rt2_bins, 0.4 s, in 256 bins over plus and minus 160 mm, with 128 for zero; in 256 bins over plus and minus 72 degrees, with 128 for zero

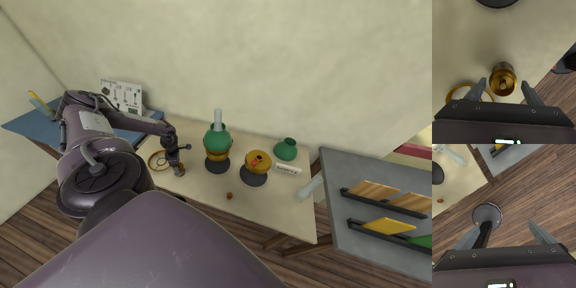R 353 -329 518, 0 0 -100, 0 -100 0, 110. L 294 549 81, 0 0 -100, -61 -79 0, 78. Base. Head 44 48. Camera 108 55 796, 48 46 -74, 69 -72 0

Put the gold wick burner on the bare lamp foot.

0 128 128 128 128 128 128 0 128 128 128 128 128 128 161 128 128 128 128 128
